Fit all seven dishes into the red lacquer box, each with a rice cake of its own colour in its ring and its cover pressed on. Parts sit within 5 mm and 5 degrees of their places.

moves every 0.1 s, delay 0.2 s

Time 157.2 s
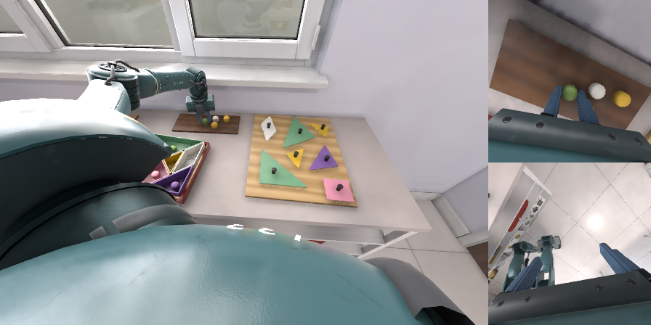C550 R613558217503600500575498434110e608535150 L454631417494598518599504513027e430550342 E540550

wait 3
L500498500
L500495499
L500491498
L500487498
L500484498
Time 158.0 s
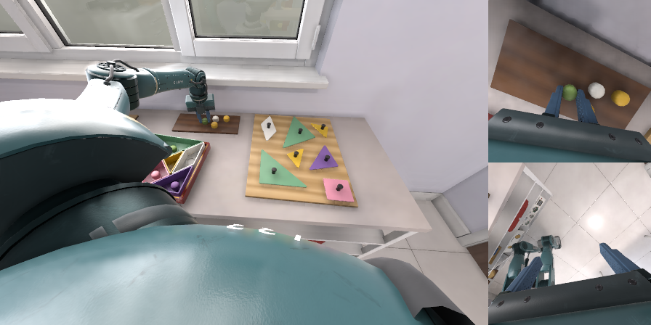C550 R613558217503600500575498434110e608535150 L454629417494598518599504513026e429549342 E540550

L499482496
L496483492
L493484487
L489488482500499500500
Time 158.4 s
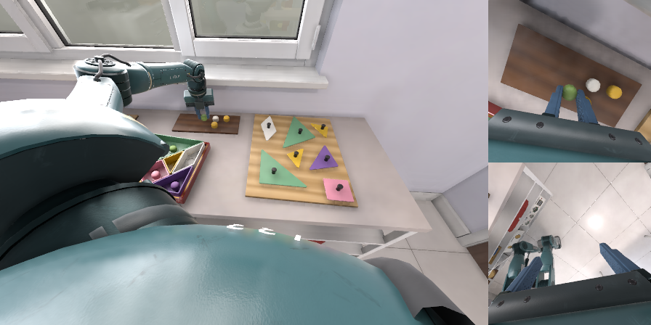C550 R613558217503600500575498434110e608535150 L454622415494598519599504513026e424546340 E540550

L485492478
L479496474500499500500
L476500472500498500500
L475502470
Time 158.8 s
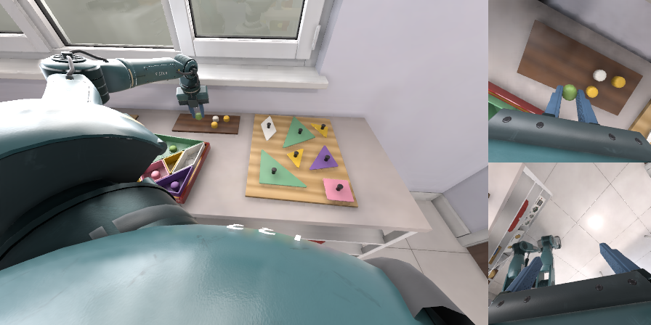C550 R613558217503600500575498434110e608535150 L449617407494598519599504514026e413543333 E540550

L476502470499499500500
L476501471499499500500
L476500472e477496473
Re501502501 L475499471500498500500e478497471
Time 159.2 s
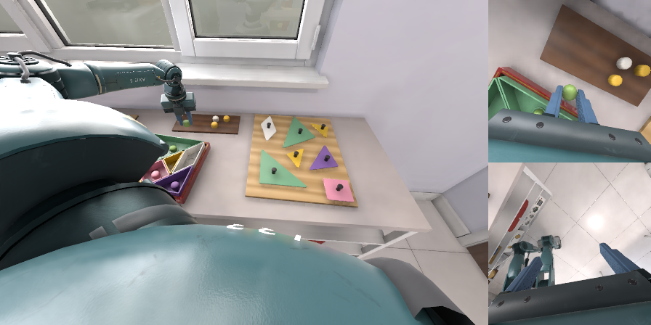C550 R613558217503600500575498434110e608535150 L438618394493598519599504516026e401540322 E540550

L476499470
L476498470
L474499469499499500500
L476498470499498500500
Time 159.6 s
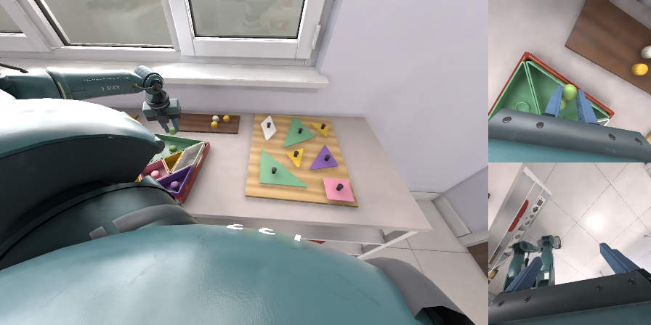C550 R613557217503600500575498434110e608536150 L427617381493598519598504518026e391538309 E540550

L477498469
L478499471500499500500e488495467
L479501474e491497470
Re500501500 L482503479499499500500e494497477
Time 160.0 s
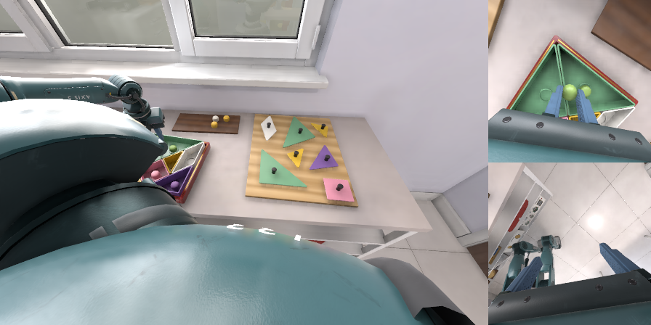C550 R613557217503600500575498434110e608535150 L417616367492598518598504520026e385534295 E540550

L486505485
L491508491500499500500
L494510494
L498510498
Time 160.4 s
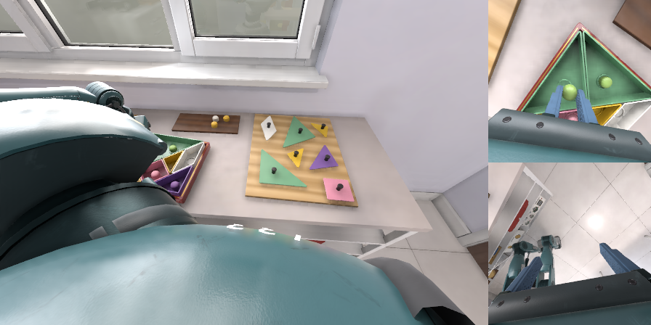C550 R613557217503600500575498434110e608535150 L410617360492598518598504521026e383533288 E540550

L499510499
L500510501
L500510501
L501509501
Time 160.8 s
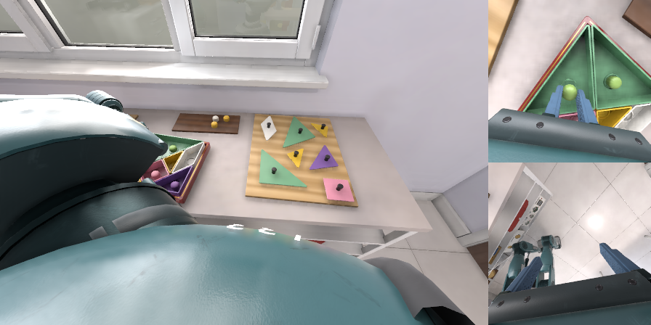C550 R613557217503600500575498434110e608535150 L408622358492598518598504522026e384533288 E540550

L501507501
L500504501
L500502500
L500501499
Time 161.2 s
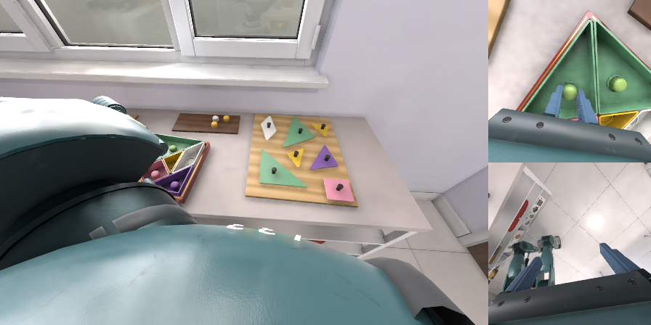C550 R613557217503600500575498434110e608535150 L409626359492598518598504521026e384534290 E540550

hold
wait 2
L500501500
hold
L500503500
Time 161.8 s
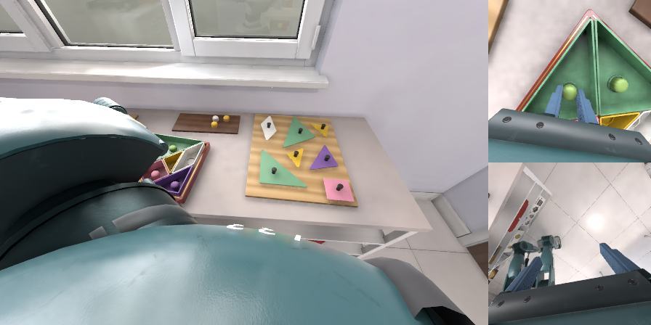C550 R613557217503600500575498434110e608535150 L409626358492598518598504521026e384534290 E540550

L500504500
L500505500
L499505500
L499504500
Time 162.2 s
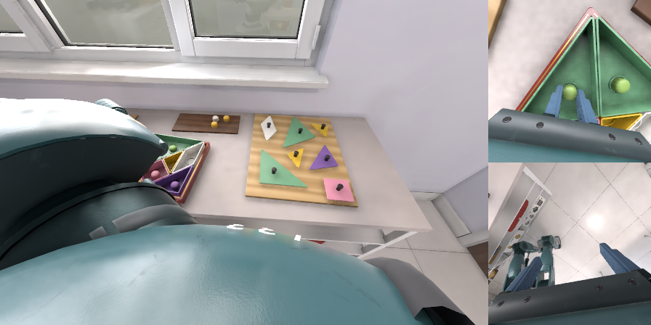C550 R613557217503600500575498434110e608535150 L409628358492598518598504522026e384534291 E540550

L499503500
hold
L499501499e499503497
hold
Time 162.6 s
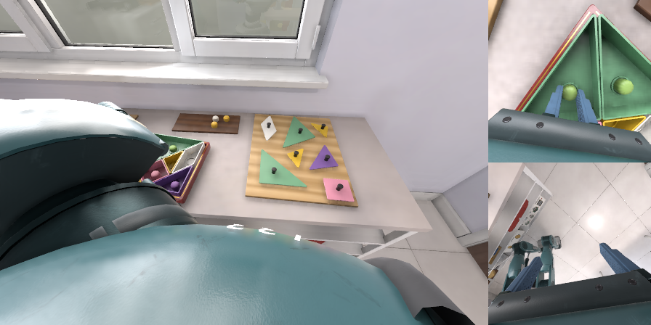C550 R613557217503600500575498434110e608535151 L408629359492598518598504521026e384534292 E540550

hold
hold
L500501500500500500509
hold
hold
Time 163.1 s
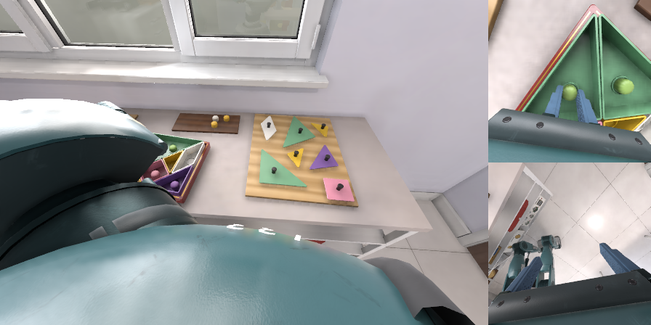C550 R613557217503600500575498434110e608536151 L408629358492598518598504521026e384534291 E540550

hold
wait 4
L500498500
L499496500
L499491500
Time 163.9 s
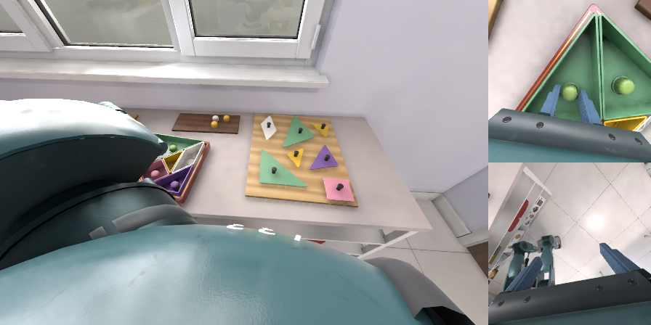C550 R613557217503600500575498434110e609536151 L408629358492598518598504521035e384534291 E540550

L500487500
L503484502
L506484505499501500500
L511486510
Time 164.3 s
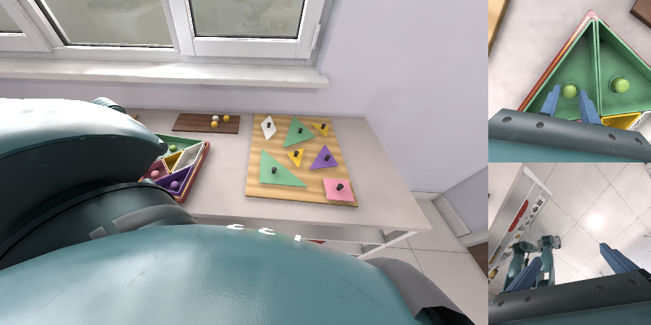C550 R613557217503600500575498434110e609536151 L408625358492598518598504522035e384533289 E540550

L517490515498502500500
L522494521498503499500e507508525
L527497526497503499505e510510531
L529498528497503500500
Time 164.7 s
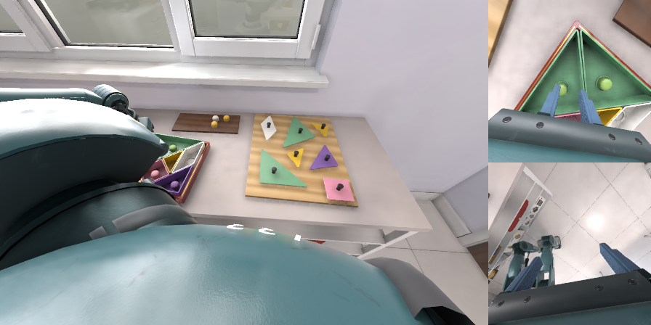C550 R613557217503600500575498434110e608536151 L414619364493598516598504519035e386534296 E540550

L531498528497503500500
L533498529497503499497
L534499529497503499500
L535499530498503500500
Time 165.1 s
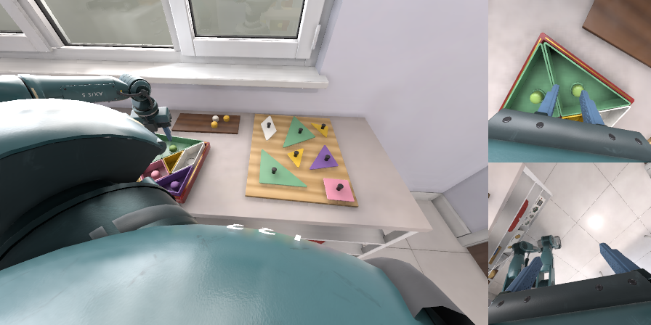C550 R613557217503600500575498434110e608536150 L427618376495599512599504514040e393538312 E540550

L534499529498504500500
L534499529497504500500
L534500530497503500500
L534501529498503500505
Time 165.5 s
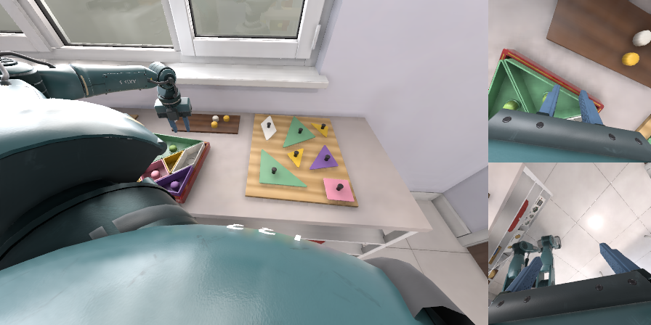C550 R613557217503600500575498434110e608536150 L440617387496600508599504510037e402540324 E540550

L533501528498503500500e539504528
L529502526498503499500
L525503524499502500500
L519509518499501500500
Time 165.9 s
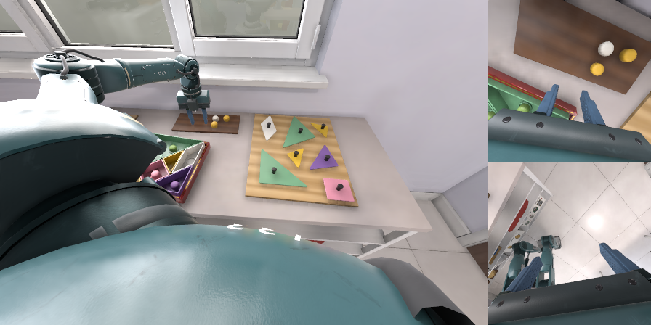C550 R613557217503600500575498434110e608535150 L457618401496600503600504504042e422544339 E540550

L515512513499501500500
L510512509500501500500
L507509505501500500503
L503506502
